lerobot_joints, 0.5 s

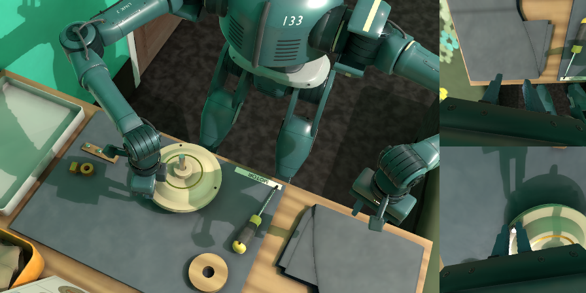R joints 83 30 -89 90 -96 87 -49, 492 -118 72, -1 -1 -100, -94 -33 1, 14. L joints 104 74 -94 110 -83 97 -159, 401 363 191, 0 0 -100, -26 -97 0, 40. Torso joints 329. Base. Camera 938 228 1104, -51 -20 -83, -42 91 4
{"right_j1.pos": 82.7, "right_j2.pos": 29.8, "right_j3.pos": -89.5, "right_j4.pos": 89.8, "right_j5.pos": -96.2, "right_j6.pos": 87.4, "right_j7.pos": -49.2, "right_grip.pos": 13, "left_j1.pos": 104.3, "left_j2.pos": 74.5, "left_j3.pos": -94.4, "left_j4.pos": 110.3, "left_j5.pos": -83.0, "left_j6.pos": 97.4, "left_j7.pos": -158.8, "left_grip.pos": 37, "t1.pos": 328.7, "forward.pos": 0.0, "left.pos": 0.0, "turn_left.pos": 0.0}

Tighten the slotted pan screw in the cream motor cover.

{"right_j1.pos": 83.6, "right_j2.pos": 29.1, "right_j3.pos": -90.8, "right_j4.pos": 88.7, "right_j5.pos": -95.4, "right_j6.pos": 85.9, "right_j7.pos": -115.4, "right_grip.pos": 13, "left_j1.pos": 104.3, "left_j2.pos": 74.5, "left_j3.pos": -94.4, "left_j4.pos": 110.3, "left_j5.pos": -83.0, "left_j6.pos": 97.5, "left_j7.pos": -158.8, "left_grip.pos": 37, "t1.pos": 328.7, "forward.pos": 0.0, "left.pos": -0.1, "turn_left.pos": 0.0}
